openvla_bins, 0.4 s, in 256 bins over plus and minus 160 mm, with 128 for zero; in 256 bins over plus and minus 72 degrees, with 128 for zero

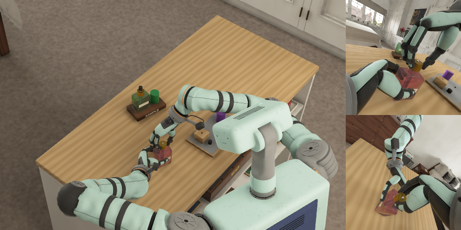R -32 99 1864, -3 67 74, -93 26 -28, 19, tips 12 23 104, 19 53 105, 4 56 105. L -38 136 1907, 74 -9 66, 56 63 -54, 34, tips 13 -15 104, 18 -62 105, 4 -63 105. Base. Camera 1544, 4 -67 -74

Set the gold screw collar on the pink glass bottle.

128 131 131 128 128 128 13 129 128 128 128 128 128 128 128 128 128 128 128 128 128 128 63 128 128 128 128 128 128 128 128 128 128 128 128
